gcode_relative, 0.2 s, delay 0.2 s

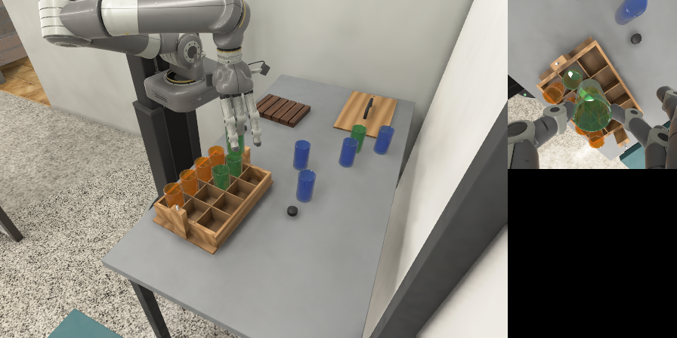R 446 -144 253, 6 -3 -100, 87 -49 7, 43, tips 0 -35 175, 30 95 176, 0 32 177, -30 102 174. Base. Camera 968 -676 741, -49 57 -66, 76 65 0

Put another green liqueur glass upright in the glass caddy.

G91 G1 X-2.0 Y-40.5 Z-10.4 A0.0 B0.0 C0.0 S28.4
